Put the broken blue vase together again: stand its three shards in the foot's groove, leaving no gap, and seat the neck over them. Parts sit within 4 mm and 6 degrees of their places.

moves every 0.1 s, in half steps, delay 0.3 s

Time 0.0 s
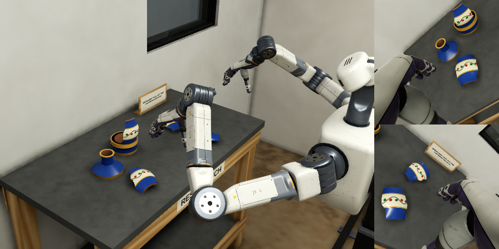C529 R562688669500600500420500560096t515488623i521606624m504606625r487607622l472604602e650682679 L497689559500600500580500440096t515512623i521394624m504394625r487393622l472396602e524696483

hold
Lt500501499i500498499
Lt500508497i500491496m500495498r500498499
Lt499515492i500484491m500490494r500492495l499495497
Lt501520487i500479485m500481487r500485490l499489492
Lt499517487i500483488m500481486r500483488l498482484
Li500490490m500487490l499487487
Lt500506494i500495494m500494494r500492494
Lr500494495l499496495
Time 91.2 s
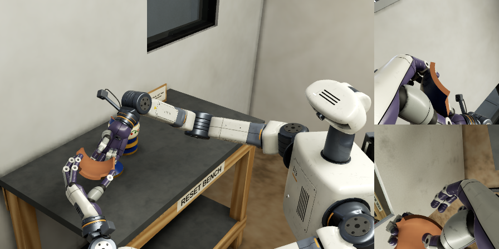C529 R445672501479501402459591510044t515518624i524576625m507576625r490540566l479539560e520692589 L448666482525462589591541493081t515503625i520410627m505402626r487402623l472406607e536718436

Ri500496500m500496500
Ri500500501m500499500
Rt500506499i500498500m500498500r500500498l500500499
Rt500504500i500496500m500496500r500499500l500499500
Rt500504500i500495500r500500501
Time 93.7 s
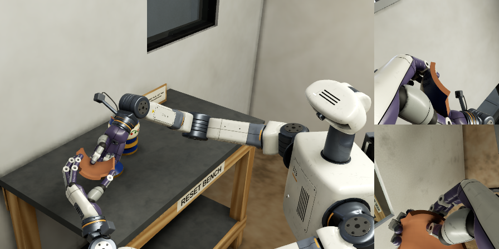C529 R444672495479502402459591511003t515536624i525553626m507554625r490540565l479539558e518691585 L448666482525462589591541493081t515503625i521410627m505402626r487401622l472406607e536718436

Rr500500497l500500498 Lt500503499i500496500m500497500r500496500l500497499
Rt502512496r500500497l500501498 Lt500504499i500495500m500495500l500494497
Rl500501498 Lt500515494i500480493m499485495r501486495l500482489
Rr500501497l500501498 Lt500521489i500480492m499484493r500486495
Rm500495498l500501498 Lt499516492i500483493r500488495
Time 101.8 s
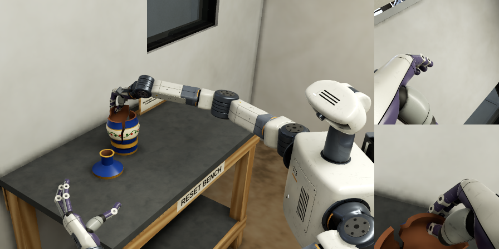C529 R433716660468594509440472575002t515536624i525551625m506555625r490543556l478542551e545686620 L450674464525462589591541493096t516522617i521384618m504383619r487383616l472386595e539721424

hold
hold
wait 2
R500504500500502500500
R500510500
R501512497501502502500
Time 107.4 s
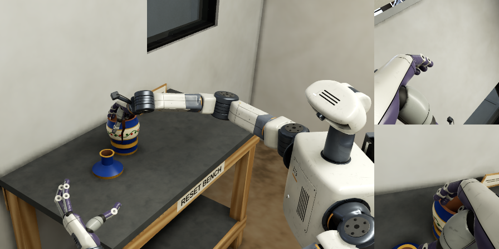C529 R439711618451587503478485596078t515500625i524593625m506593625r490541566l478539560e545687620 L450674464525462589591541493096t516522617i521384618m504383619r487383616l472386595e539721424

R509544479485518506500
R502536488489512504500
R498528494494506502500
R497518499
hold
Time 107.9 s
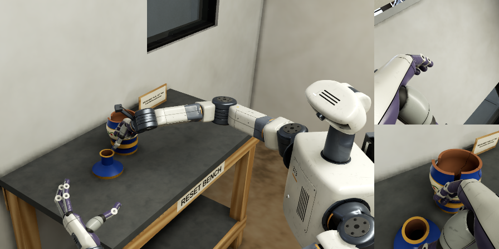C529 R442724609444583500498498600078t515500625i524593625m506593625r490541566l478539560e545692619 L450674464525462589591541493096t516522617i521384618m504383619r487383616l472386595e539721424

hold
hold
R486520497
R473540496
R467554494
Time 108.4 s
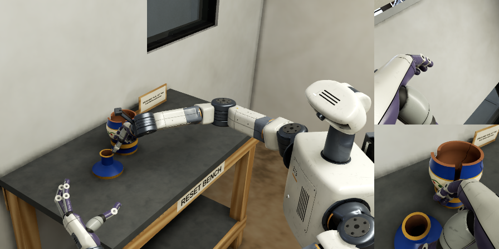C529 R442727609444583500499500600078t515500625i524593625m506593625r490541566l478539560e544693619 L450674464525462589591541493096t516522617i521384618m504383619r487383616l472386595e539721424

R469552497
R476544499
R483534500500500500500
R488522503
R492516501
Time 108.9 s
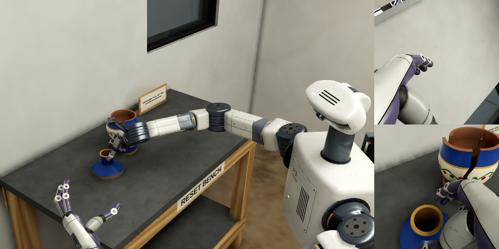C529 R435738608444583500499500600078t515500625i524593625m506593625r490541566l478539560e540697614 L450674464525462589591541493096t516522617i521384618m504383619r487383616l472386595e539721424

R494510500
R496506500
hold
R500502500
Rt500504500i500495500m500495500
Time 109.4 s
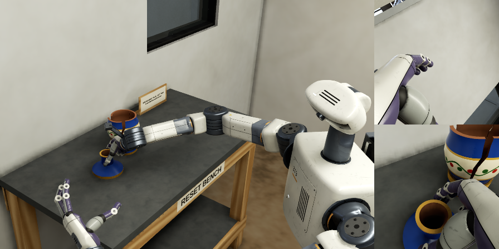C529 R433742608444583500499500600078t515500625i524593625m506593625r490541566l478539560e538699612 L450674464525462589591541493096t516522617i521384618m504383619r487383616l472386595e539721424

hold
Rt500504500i500495500m500495500
Rt500504500i500495500m500495500
Rt500504500i500495500m500495500
Rt500504500i500495500m500495500
Rt500504500i500495500m500495500
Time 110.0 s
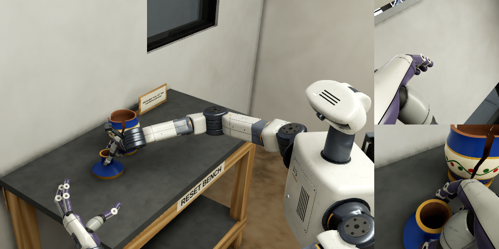C529 R433743608444583500499500600069t515504624i524588625m506589625r490541566l478539560e538699612 L450674464525462589591541493096t516522617i521384618m504383619r487383616l472386595e539721424

Rt500504500i500495500m500495500
Rt500504500i500495500m500495500
Rt500504500i500495500m500495500
Rt500504500i500495500m500495500
Rt500504500i500495500m500495500
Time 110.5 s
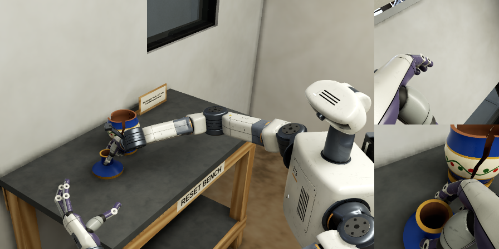C529 R433743608444583500499500600056t515510625i524580625m506581625r490541566l478539560e538699612 L450674464525462589591541493096t516522617i521384618m504383619r487383616l472386595e539721424

Rt500504500i500495500m500501500
Rt500505500i500495500m500501500
Rt500500499i500499500m500499500
Rt501510499i499495499m500493499r500500499l500500499
Rt502521496i498490498m500488497r500500497l501500497
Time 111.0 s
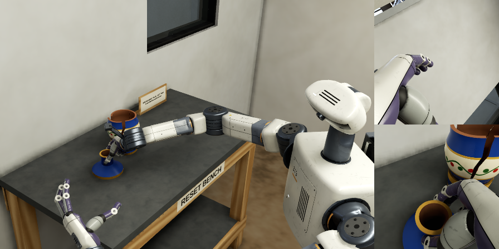C529 R433743608444583500499500600044t515516625i524573626m506576625r490541566l478539560e538699612 L450674464525462589591541493096t516522617i521384618m504383619r487383616l472386595e539721424

Rt502529493i498486496m499487496
Rr500500497l501501497
Rt502529492i499484496m500486495r500500497l501501497
Rm500486496r500500497
Rr500500497l500500498
hold
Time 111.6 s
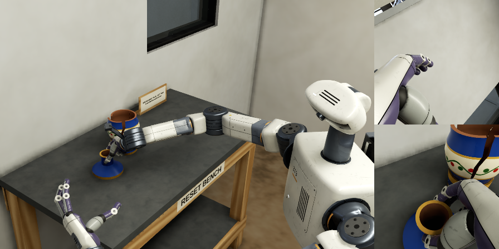C529 R433743608444583500499500600039t515518624i523572625m506573625r490540563l479539556e538699612 L450674464525462589591541493096t516522617i521384618m504383619r487383616l472386595e539721424

Rr500500497l500500498
R500496500
R500490500
R500476500r499501498l500501499
R500456500
R501430502
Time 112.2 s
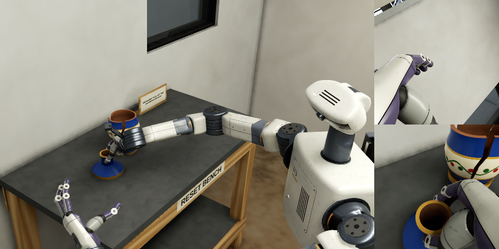C529 R433743608444583500499500600039t515518624i524571625m506573625r491540558l479540552e538699612 L450674464525462589591541493096t516522617i521384618m504383619r487383616l472386595e539721424

R501406504r500502499l500501499
R504394509
R506390515
R506394519
R506398526
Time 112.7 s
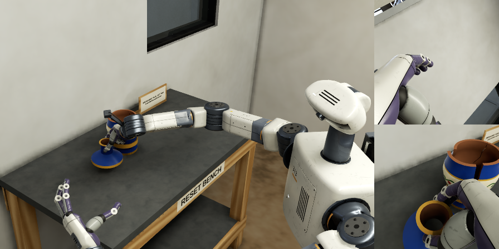C529 R433727609444583500499500600039t514518624i524571625m506573625r490542556l478541551e538695613 L450674464525462589591541493096t516522617i521384618m504383619r487383616l472386595e539721424

R507404538
R512410551
R518428566
R523450584
R525476594t504529492
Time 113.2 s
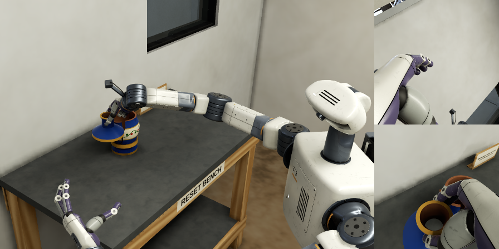C529 R434701616444583500499500600039t514518624i524571625m506573625r490543556l478542551e538685614 L450674464525462589591541493096t516522617i521384618m504383619r487383616l472386595e539721424

R526498597
R528512590
R526520576
R521520556
R515514537
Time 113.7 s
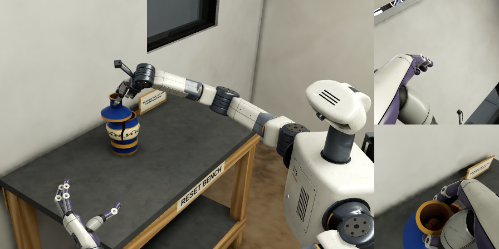C529 R440693638444583499499500600039t515518624i524571625m506573625r490543556l478542551e545682620 L450674464525462589591541493096t516522617i521384618m504383619r487383616l472386595e539721424

R508506520
hold
hold
hold
hold
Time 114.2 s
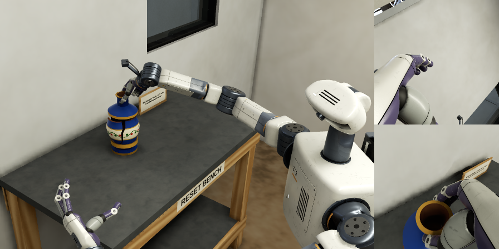C529 R444697649444583500499500600039t515518624i524571625m506573625r490543556l478542551e551683624 L450674464525462589591541493096t516522617i521384618m504383619r487383616l472386595e539721424

R494502490505500496500
R487504477511500489500
R484504470513500488500
R484502472513502488500
R491502484
R498504494503500497500
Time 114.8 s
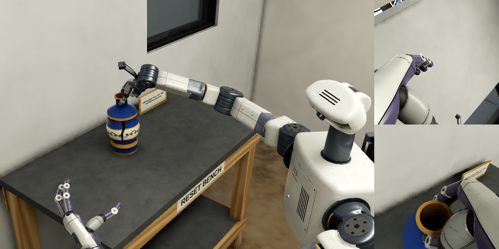C529 R443698647448585503499495600039t515518624i524571625m506573625r490543556l478542551e549683623 L450674465525462589591541493096t516522617i521384618m504383619r487383616l472386595e539721424

R502508499
R500510500
R501506502
R505502507t505529492i497485496m500486495
R508498510
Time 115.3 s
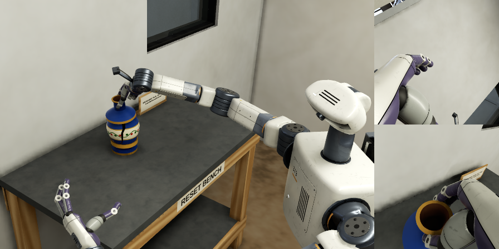C529 R441700644452587508499491600039t515518624i524571625m506573625r490543556l478542551e545683620 L450674465525462589591541493096t516522617i521384618m504383619r487383616l472386595e539721424

R509498511
R506498510
R506500509
R505500507t502529493
R507498506
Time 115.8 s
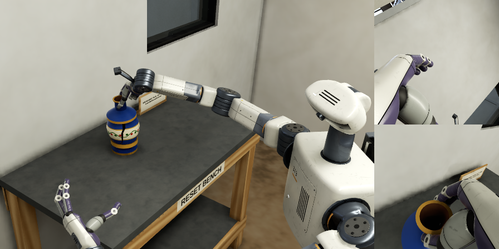C529 R442700646452587507499491600039t517518624i523571625m506572625r490543556l478542551e546683621 L450674464525462589591541493096t516522617i521384618m504383619r487383616l472386595e539721424

R507498506
hold
R503498503t501529492
R503498503
R504500505497500503500
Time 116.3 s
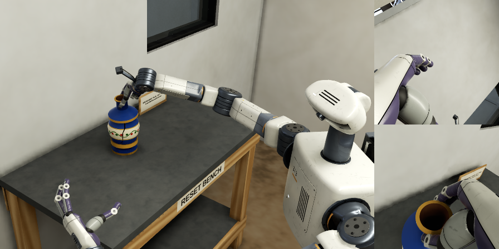C529 R443701648452587507499491600039t516518624i523571625m506572625r490543556l478542551e548683622 L450674464525462589591541493096t516522617i521384618m504383619r487383616l472386595e539721424

R504504505493500505500
R503506507491500506500
R502506506490500506500
R502506506491500506500
R503506503493500505500
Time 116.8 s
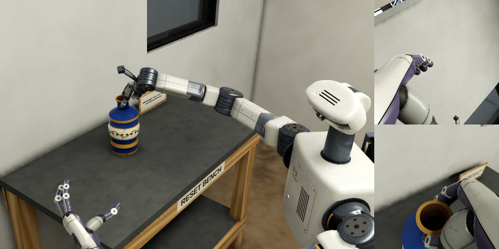C529 R444701649450586505499494600039t515518624i523571625m506572625r490543556l478542551e549684623 L450674464525462589591541493096t516522617i521384618m504383619r487383616l472386595e539721424

R503506503494500502500
R503504503494500502500
hold
hold
hold
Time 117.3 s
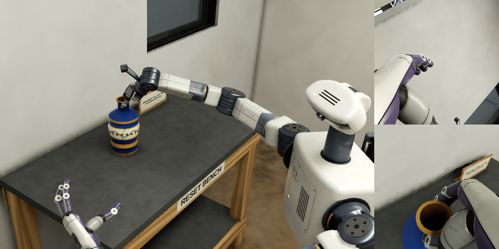C529 R444703650446584499500501600039t515518624i523571625m506572625r490543556l478542551e551684624 L450674464525462589591541493096t516522617i521384618m504383619r487383616l472386595e539721424

R500502500t501522495i499489498m500489497
Rt500508499i500496499m500496499
Rt500499500i500501500m500501500
Rt500497500i500503500m500503500
Rt500496500i499505500m500505500
Rt500485500i500518500m500517500r500500503l500499504
Rt500484500i500519500m500518500r500499504l500499503
Rt500489500r500498507l501498506
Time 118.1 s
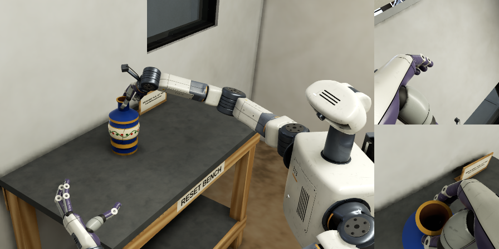C529 R445703650446584498500502600044t515515624i523574625m507575625r490543556l478542551e552684624 L450674464525462589591541493096t516522617i521384618m504383619r487383616l472386595e539721424

Rr500499504l500500503
Rr500501503l500500503
R500498500r500500502l500500502
R506488498r500500502
R514474498
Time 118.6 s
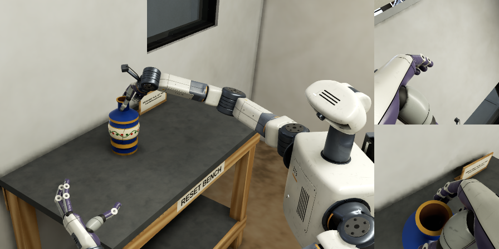C529 R445703650446584498500502600078t515500625i523593625m507593625r490541562l478540556e552684624 L450674464525462589591541493096t516522617i521384618m504383619r487383616l472386595e539721424

R525458498r500499501l501500501
R535444501r500499501
R543424500
R545410499r500500501l500499501
R545400499r500500501
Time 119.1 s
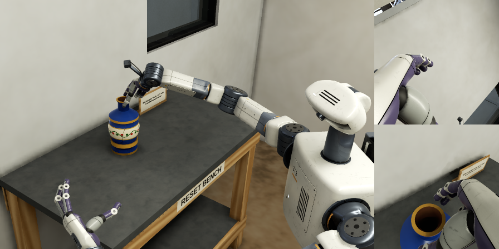C529 R448697650446584499500501600079t515500625i523593625m507594625r490541565l479540559e553683625 L450674464525462589591541493096t516522617i521384618m504383619r487383616l472386595e539721424

R540402499
R534420499
R523440499
R513466501
hold
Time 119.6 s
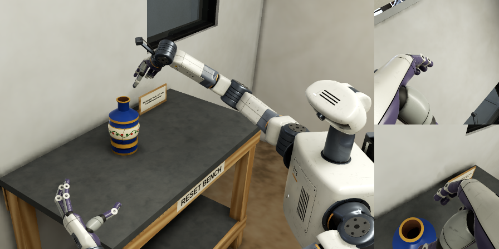C529 R459674650446584499500501600079t515500625i523593625m507594625r490540566l479539560e556678627 L450674464525462589591541493096t516522617i521384618m504383619r487383616l472386595e539721424

hold
hold
hold
hold
hold
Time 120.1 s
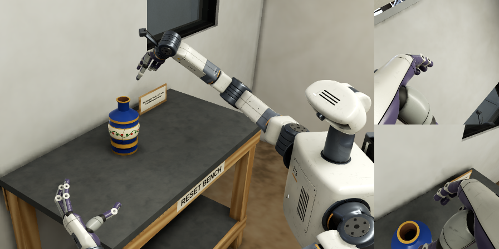C529 R462668650446584498499502600079t515500625i523593625m507594625r490540566l479539560e556676626 L450674464525462589591541493096t516522617i521384618m504383619r487383616l472386595e539721424

hold
hold
hold
hold
hold
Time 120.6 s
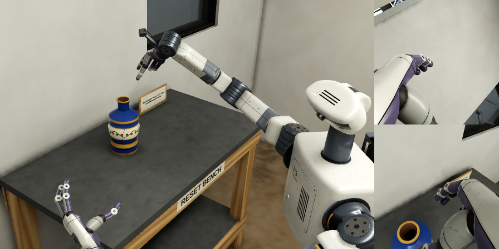C529 R462668650446584498500502600079t515500625i523593625m507594625r490540566l479539560e556676626 L450674464525462589591541493096t516522617i521384618m504383619r487383616l472386595e539721424

done
